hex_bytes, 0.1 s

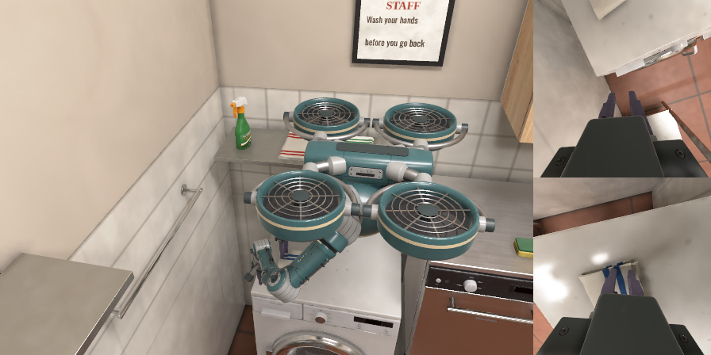R 11 1350 1373, 0 100 0, 52 0 86, 20. L -68 1240 1099, -1 98 19, 84 11 -53, 24. Camera 2225, -3 56 83, 100 5 0

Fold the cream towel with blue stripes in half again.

800800800800800800BF0800800800800800800B22
